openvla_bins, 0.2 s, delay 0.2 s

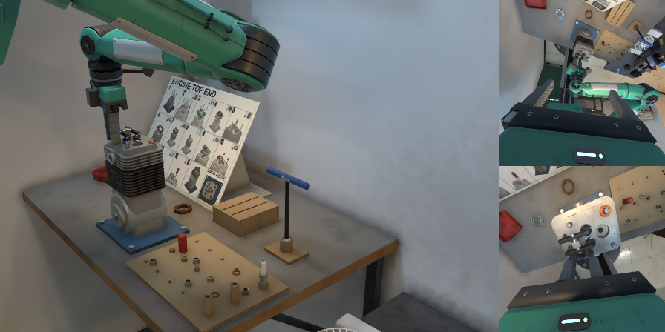R -304 -66 1193, 1 93 38, 49 32 -81, 24. L -168 -445 1241, -27 95 -13, 79 14 -60, 110. Base. Camera 610, -1 -93 -38

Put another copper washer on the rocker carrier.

128 120 124 128 128 128 55 128 128 128 128 128 128 255 128 128 128
